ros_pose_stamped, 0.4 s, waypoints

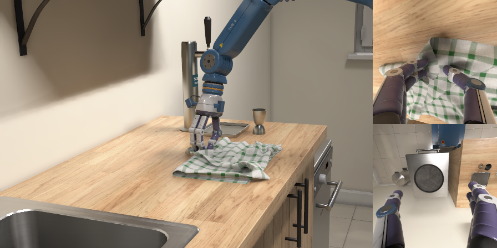R 532 -234 1334, 0 0 -100, 0 100 0, 126, tips 0 -75 146, 12 74 147, -12 74 147. L 610 423 938, 7 26 -96, -25 -93 -27, 30, tips 0 24 145, 12 -23 147, -12 -23 146. Camera 76 1709 1340, 40 -88 -23, -91 -41 -4
right_pose: {position: {x: 0.5322, y: -0.2341, z: 1.3338}, orientation: {x: 0.001, y: -1.000, z: 0.000, w: 0.001}}
right_gripper: {position: 0.1261}
right_thumb: {thumb_x: 0.0000, thumb_y: -0.0749, thumb_z: 0.1456}
right_index: {index_x: 0.0115, index_y: 0.0736, index_z: 0.1467}
right_middle: {middle_x: -0.0115, middle_y: 0.0736, middle_z: 0.1467}
left_pose: {position: {x: 0.6100, y: 0.4230, z: 0.9384}, orientation: {x: -0.982, y: 0.129, z: -0.019, w: 0.137}}
left_gripper: {position: 0.0299}
left_thumb: {thumb_x: 0.0000, thumb_y: 0.0242, thumb_z: 0.1453}
left_index: {index_x: 0.0115, index_y: -0.0229, index_z: 0.1465}
left_middle: {middle_x: -0.0115, middle_y: -0.0226, middle_z: 0.1465}

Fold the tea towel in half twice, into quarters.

right_pose: {position: {x: 0.5337, y: -0.2339, z: 1.3338}, orientation: {x: 0.001, y: -1.000, z: 0.000, w: 0.001}}
left_pose: {position: {x: 0.6111, y: 0.4260, z: 0.9345}, orientation: {x: -0.990, y: 0.129, z: -0.005, w: 0.047}}
left_gripper: {position: 0.0162}
left_thumb: {thumb_x: 0.0000, thumb_y: 0.0161, thumb_z: 0.1453}
left_index: {index_x: 0.0115, index_y: -0.0150, index_z: 0.1465}
left_middle: {middle_x: -0.0115, middle_y: -0.0148, middle_z: 0.1465}
